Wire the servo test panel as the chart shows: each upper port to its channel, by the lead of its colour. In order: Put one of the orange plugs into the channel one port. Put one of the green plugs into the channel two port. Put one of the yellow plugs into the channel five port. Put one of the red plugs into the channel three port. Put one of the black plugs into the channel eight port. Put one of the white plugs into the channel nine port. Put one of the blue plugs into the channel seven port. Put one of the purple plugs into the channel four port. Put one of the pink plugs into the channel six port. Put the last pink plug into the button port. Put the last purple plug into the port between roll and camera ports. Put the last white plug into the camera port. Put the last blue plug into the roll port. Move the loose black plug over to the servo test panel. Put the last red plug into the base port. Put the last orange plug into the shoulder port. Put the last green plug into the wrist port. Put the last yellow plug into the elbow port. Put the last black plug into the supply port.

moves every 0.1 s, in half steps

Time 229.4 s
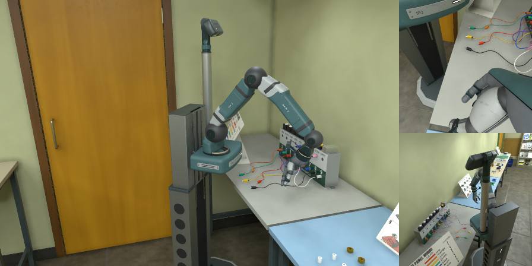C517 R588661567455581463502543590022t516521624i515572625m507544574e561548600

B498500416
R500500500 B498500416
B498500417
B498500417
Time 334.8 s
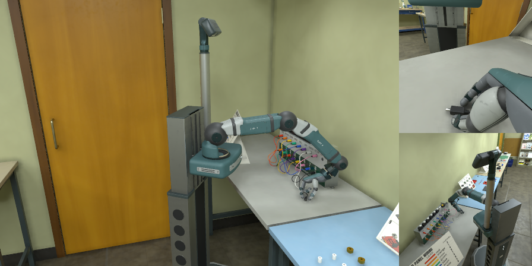C517 R630700609465579450423506564009t515529624i516564625m507543574e603604618

Rt502518494i503480493m500500497
Rt504530487i506468485
Rt504534483i506468482m500500497
Rt504532484m500500497
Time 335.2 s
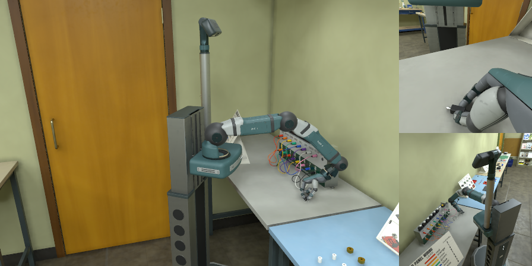C517 R630701609465579450423506564000t516536623i517556623m507543571e603604617

Rt504533483m500500497
Ri506469482m500500497
Rm500500497
hold
R500500500t504532483m500500497
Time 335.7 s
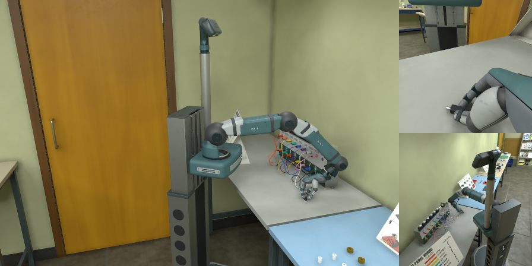C517 R630700609465579450423506564000t516536623i517556623m507544566e603604618

R500492500
R500482498t503530485i505471484m500500497
R498472498498504498500t502523490i504477489
R496464501491508498500t502516494i503483493m500501497
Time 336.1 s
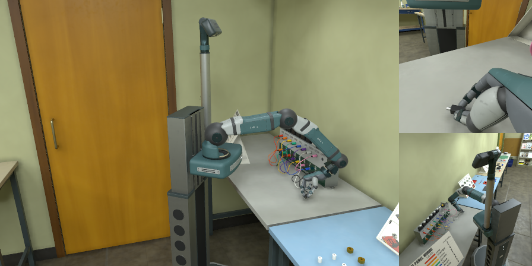C517 R629696609465579449424508565000t516536623i517557624m507544563e602600617

R496460501482518492500t502511496i502486495
R496458503470528486500t501512496m500501499
R495458503464538483500t502514495i501484493
R493460504461544482500t502519493i502481491
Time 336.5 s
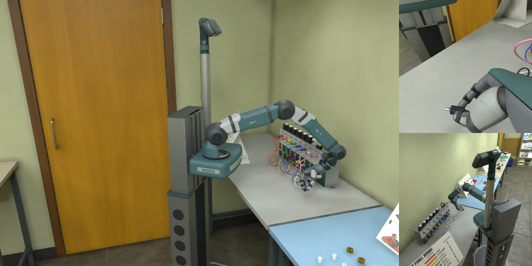C517 R628687610460570441443532576001t516535623i517556624m507545562e599589618

R495464505461546482500t503523490i504478489
R495466505463548481500t503527488i504475487m500500501
R497468505465548481500t504530485i506472484
R497470505467550480500t505533483i507469481
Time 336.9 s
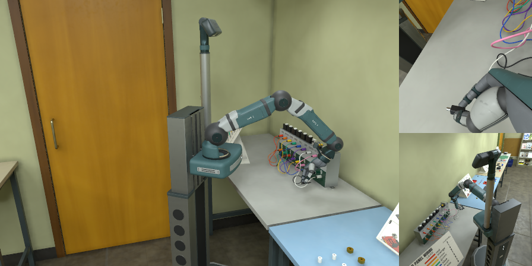C517 R627679611447560440479559578000t516536623i516556624m507545562e595578618

R497472507469552480500
R497472507471552479500t505534482i507467480
R498474509474554481500
R498474509476554481500
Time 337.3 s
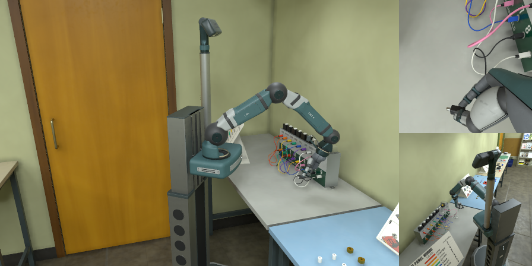C517 R626673614433557451518576563000t516536623i516556624m507545563e589569617

R498476511477556480500
R498476511477556480500
R500476510482556481500
R500478512484558481500
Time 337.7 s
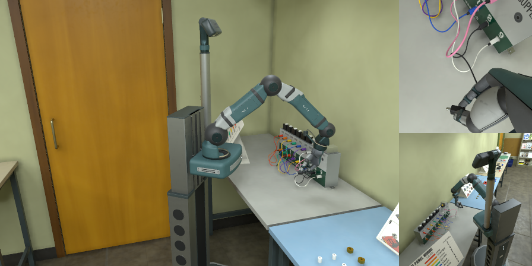C517 R625668618426561473551578535000t516536623i516556624m507545563e582560617

R501480514484558481500
R501480516486558481500
R503480516490560480500
R503482516492560481500
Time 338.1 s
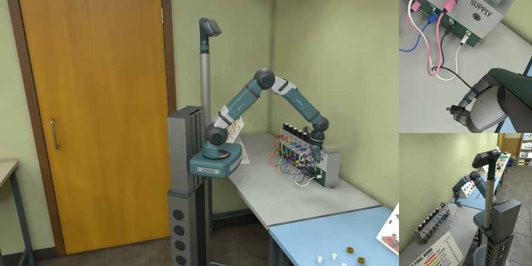C517 R626664622429571500571571500000t516536623i516556624m507545563e574552617

R505484515494560481500
R506486517496560480500
R508486519498560480500
R510488520500560480500
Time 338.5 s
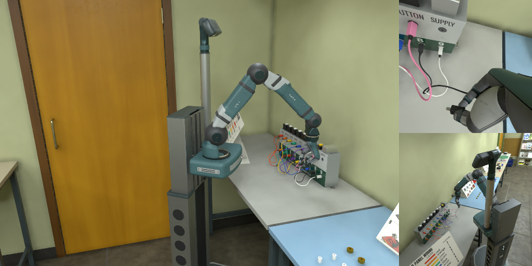C517 R628662627447580527572560465000t516536623i516556624m507545563e567546617

R510492520502560481500t504531485i506470483
R512494520506560480500t505534482i507467480
R514496519508560480500t504528487i506472485m500501499
R514498519510560480500t503522492i504478490
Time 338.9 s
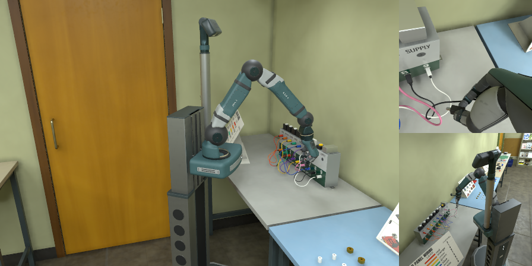C517 R632661632477584549557552437000t516536623i516556624m507545562e561543618

R516500519514558481500t502514495i503485494
R519502521516558480500t502516494i503483493
R523504522519558482500t502517494
R525506521521556481500m500500501
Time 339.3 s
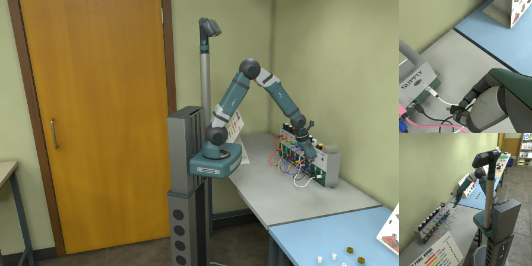C517 R638661638513578562534555424001t516535623i516556624m507546562e558541620

R529512521525556481500
R533514522527554482500t503521492i504479491
R532514518524544487500t502517494i503483493
R530512514518530490500t503521492i504479491
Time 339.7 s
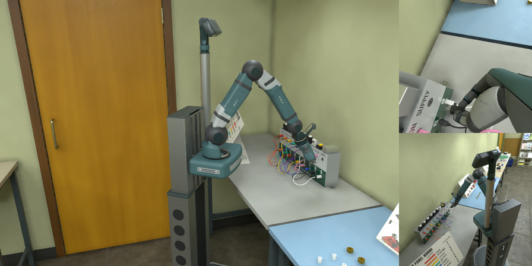C517 R646663642544563564513566426001t516535623i516556624m507546562e561543622

R527512511511516494500t502515495i503485494
R524510507
R515506503
hold
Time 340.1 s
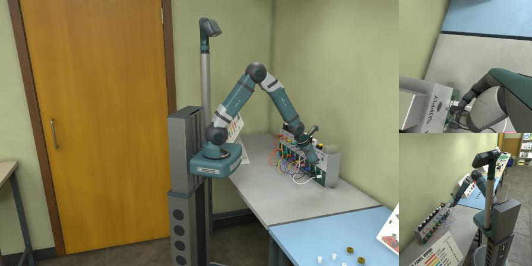C517 R651665644548560564511568428001t516535624i517556625m507546563e565546623

hold
hold
R500500500
R502500502502502500500
R509502502504506497500
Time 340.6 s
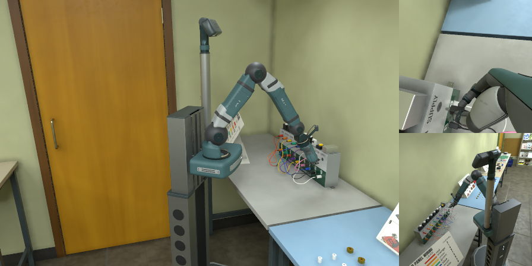C517 R651665644549560564511568428001t516535624i517556625m507546563e565546623

R511502504503506495500
R511502504
R511500504
R511498504500500500500
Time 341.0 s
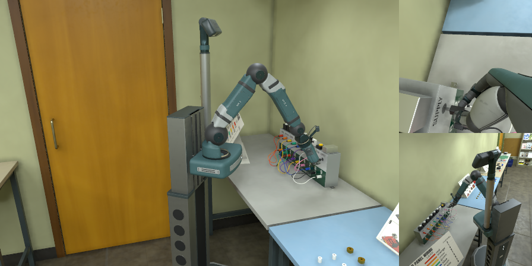C517 R653665645551558564511569429001t516535624i517556625m507546563e567547624

R509498506
R512498508t502517494i502482492
R514498507t503521492i503479490
R514498507t504525489i505475487
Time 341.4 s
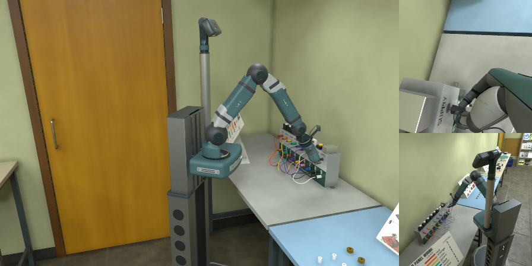C517 R655665645551558564510570429001t515535623i516556624m507546563e568548624

R514498507t505528487i506472485
R514498507502500498500t505531485i507469482
R514496509t506534482i508466479
R515496511
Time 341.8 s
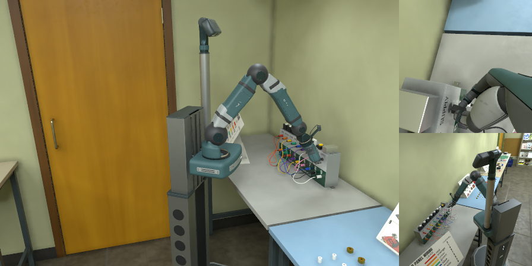C517 R655665646551558564510570429000t515536623i516556624m507546563e568548625

Rt506533483
R516498507t505533482
R517500503500500498500
R517502503
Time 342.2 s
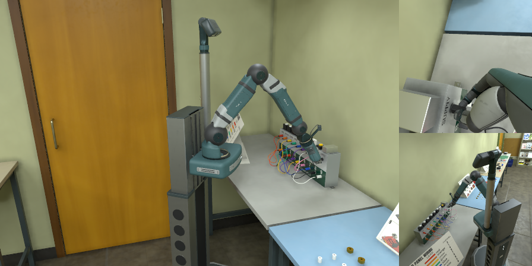C517 R656665646551557564510570429000t515537623i516557625m507546563e568548624

R513502503
hold
R511500506
hold
hold
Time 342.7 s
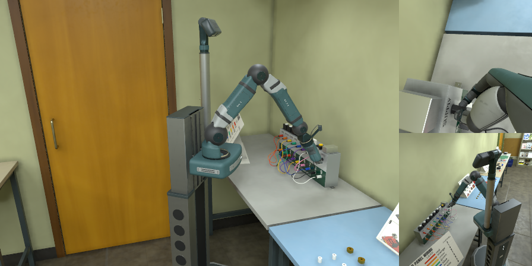C517 R657665646551558564510570429000t515537623i516557625m507546563e569548625

R507502503t502518493i503481492
R504502499t500499500i500499500
Rt500498500i500502500
R504502501t500497500i500504500
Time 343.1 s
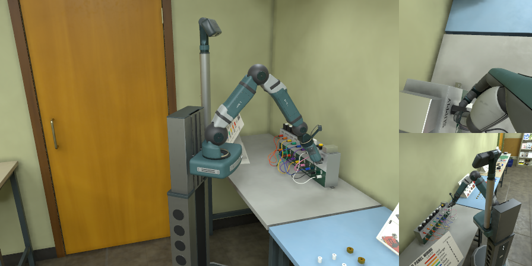C517 R657665646551557564511570429003t514534623i516558625m507546563e569548624

Rt500493500i499508500m500500502
Rt500491501i499510500m500498506
Rt501493501i500507500m500499504
R495498495t501494501i500505500m499499507
